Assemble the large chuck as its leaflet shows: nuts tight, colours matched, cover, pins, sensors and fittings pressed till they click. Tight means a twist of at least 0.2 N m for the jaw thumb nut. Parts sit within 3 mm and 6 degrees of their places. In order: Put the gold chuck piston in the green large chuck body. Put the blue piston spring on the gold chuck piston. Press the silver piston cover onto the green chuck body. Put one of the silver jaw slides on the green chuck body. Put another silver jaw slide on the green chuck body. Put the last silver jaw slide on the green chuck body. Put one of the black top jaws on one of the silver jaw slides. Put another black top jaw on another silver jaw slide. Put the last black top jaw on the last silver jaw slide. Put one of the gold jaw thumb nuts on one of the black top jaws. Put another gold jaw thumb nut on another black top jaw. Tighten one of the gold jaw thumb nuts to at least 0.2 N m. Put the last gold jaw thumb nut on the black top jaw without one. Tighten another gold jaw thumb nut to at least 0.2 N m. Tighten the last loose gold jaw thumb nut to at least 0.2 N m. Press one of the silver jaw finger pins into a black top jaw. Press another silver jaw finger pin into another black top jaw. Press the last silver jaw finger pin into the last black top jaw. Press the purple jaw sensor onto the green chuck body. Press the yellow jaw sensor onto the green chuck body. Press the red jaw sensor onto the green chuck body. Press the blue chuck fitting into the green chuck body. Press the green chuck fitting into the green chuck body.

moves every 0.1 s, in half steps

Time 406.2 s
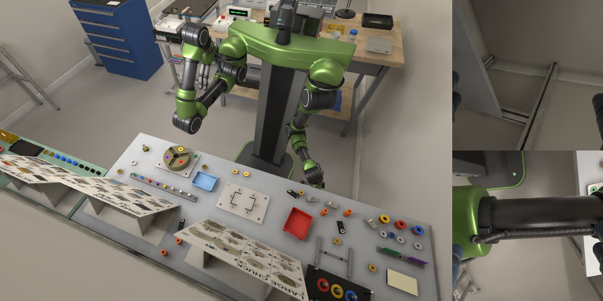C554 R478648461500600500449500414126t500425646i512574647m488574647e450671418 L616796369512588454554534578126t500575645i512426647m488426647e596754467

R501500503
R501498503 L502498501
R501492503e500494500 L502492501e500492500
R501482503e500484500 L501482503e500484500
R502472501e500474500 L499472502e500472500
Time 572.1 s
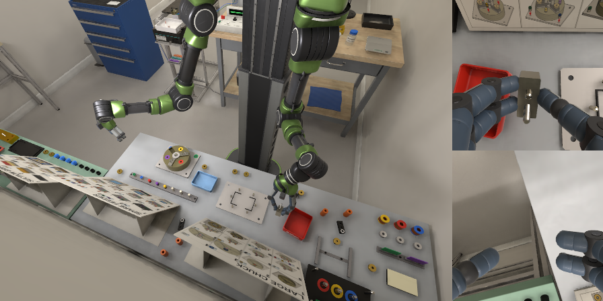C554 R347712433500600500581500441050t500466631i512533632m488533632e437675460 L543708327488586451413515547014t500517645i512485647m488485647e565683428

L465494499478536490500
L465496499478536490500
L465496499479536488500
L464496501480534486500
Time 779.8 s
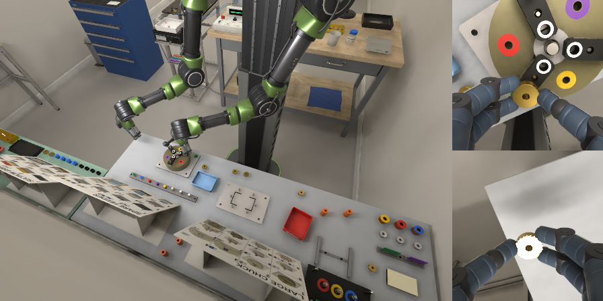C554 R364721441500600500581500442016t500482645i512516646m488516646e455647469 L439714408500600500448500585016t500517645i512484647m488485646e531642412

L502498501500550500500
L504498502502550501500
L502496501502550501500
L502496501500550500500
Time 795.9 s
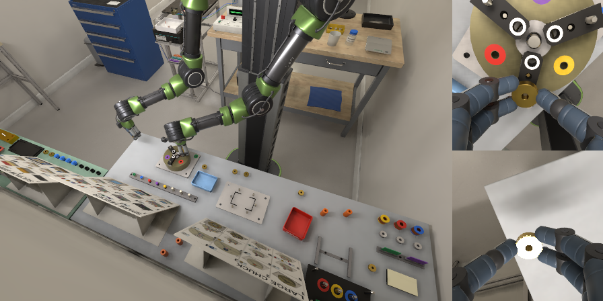C554 R364721441500600500581500442016t500482645i512516646m488516646e455647469 L439714408500600500485500599016t500516645i512483646m488484646e524638410

L504496502500552500500
L504498502500552500500
L504498502500550500500
L504498502501550498500
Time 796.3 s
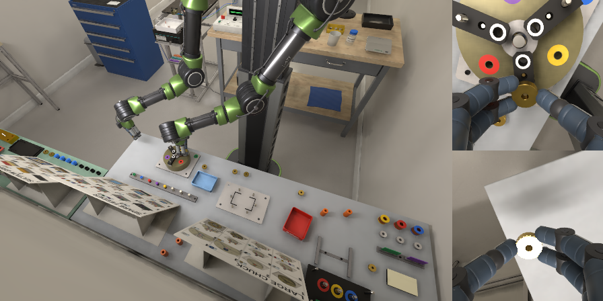C554 R364721441500600500581500442016t500482645i512516646m488516646e455647469 L439714408500600500514500599016t500516645i512483646m488483646e518635409

L504496502501550498500
L502496501500550500500
L504498502500550500500
L504496502500550500500
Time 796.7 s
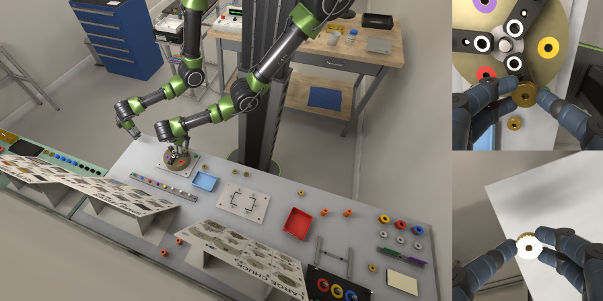C554 R364721441500600500581500442016t500482645i512516646m488516646e455647469 L439714408500600500542500591016t500516645i512483646m488483646e513632409

L504498500500550500500
L504496500500550500500
L504498500500550500500
L504498502500550500500
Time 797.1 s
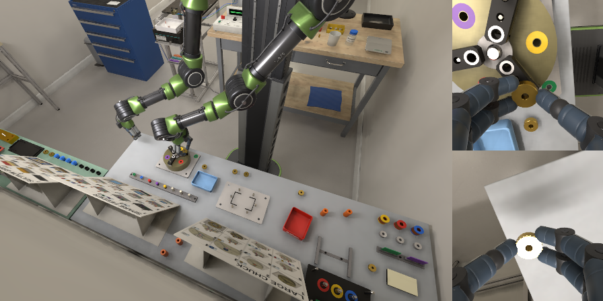C554 R364721441500600500581500442016t500482645i512516646m488516646e455647469 L439714408499600500566500575016t500516645i512483646m488483646e508628410

L504498502501550498500
L504496502500550500500
L504496500500552500500
L504498500500552500500
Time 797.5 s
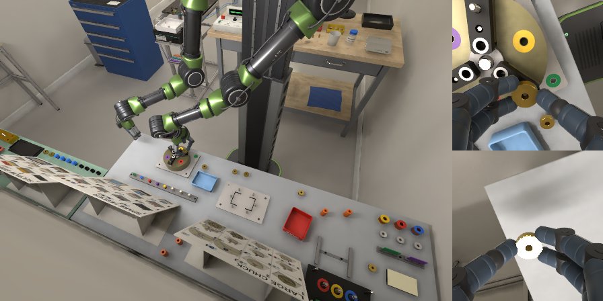C554 R364721441500600500581500442016t500482645i512516646m488516646e455647469 L439714408499600500585500553016t500516645i512483646m488483646e504625411

L504498500500550500500
L504498500500550500500
L504498502500550500500
L504496502500550500500
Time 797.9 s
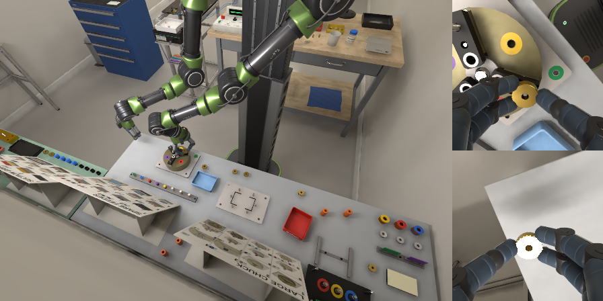C554 R364721441500600500581500442016t500482645i512516646m488516646e455647469 L439715408499600501596500526016t500516645i512483646m488483646e501623412

L504498500498550499500
L504498500498550499500
L504498502498550499500
L504498502500550500500
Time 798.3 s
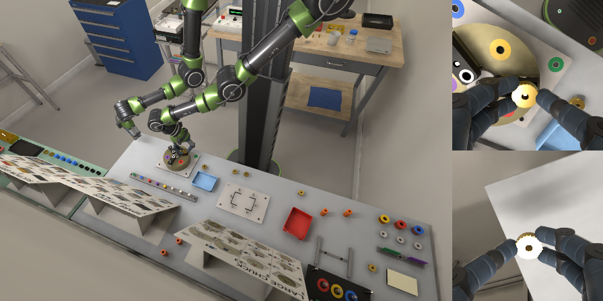C554 R364721441500600500581500442016t500482645i512516646m488516646e455647469 L439715408500600500600500498016t500516645i512483646m488483646e500622415

L504498500500550500500
L504498500500550500500
L504498500500550500500
L504496500500550500500
